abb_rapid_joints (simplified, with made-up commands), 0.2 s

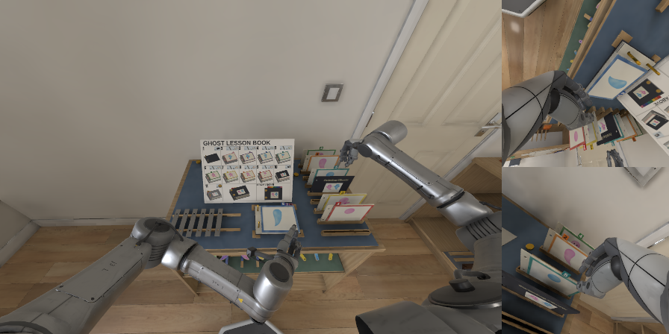R joints 17 66 -10 101 50 -68 32, 628 -567 977, 0 0 -100, 98 -19 0, 18, tips 16 33 134, 25 68 135, 6 68 135, -11 68 131. L joints 55 7 -108 112 -12 -77 -77, 396 -230 895, 76 -65 4, 7 14 99, 14, tips 16 -35 134, 25 -66 136, 7 -66 136, -11 -43 71. Torso joints 764. Base. Head -12 41. Camera 137 -21 1470, 73 -15 -66, -20 -98 0
T_ROB_R: MoveAbsJ [16.9,66.2,-10.2,100.9,50.2,-68.5,32.0], v10, fine, tool0;
T_ROB_R: g_MoveTo 18.2;
T_ROB_R: Set_thumb [15.7,33.3,134.0];
T_ROB_R: Set_index [24.7,67.6,135.5];
T_ROB_R: Set_middle [6.4,67.9,135.2];
T_ROB_R: Set_ring [-11.2,68.2,131.5];
T_ROB_L: MoveAbsJ [55.4,6.6,-107.6,111.8,-12.5,-76.7,-76.5], v10, fine, tool0;
T_ROB_L: g_MoveTo 14.3;
T_ROB_L: Set_thumb [16.0,-35.4,134.2];
T_ROB_L: Set_index [25.4,-66.0,135.5];
T_ROB_L: Set_middle [6.9,-65.8,135.5];
T_ROB_L: Set_ring [-10.9,-43.4,70.8];
Set_torso [763.6];
Set_base [0.0,0.0,0.0];
Set_head [-11.8,41.5];

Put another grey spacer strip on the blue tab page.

T_ROB_R: g_MoveTo 18.4;
T_ROB_R: Set_thumb [15.4,33.2,134.0];
T_ROB_R: Set_index [24.7,67.8,135.6];
T_ROB_R: Set_middle [6.4,67.8,135.6];
T_ROB_L: MoveAbsJ [55.9,8.0,-104.1,117.2,-7.6,-81.2,-76.8], v150, fine, tool0;
T_ROB_L: g_MoveTo 17.7;
T_ROB_L: Set_thumb [16.1,-33.6,134.2];
T_ROB_L: Set_index [25.4,-67.7,135.5];
T_ROB_L: Set_middle [6.7,-67.3,135.5];
T_ROB_L: Set_ring [-10.9,-43.2,70.8];
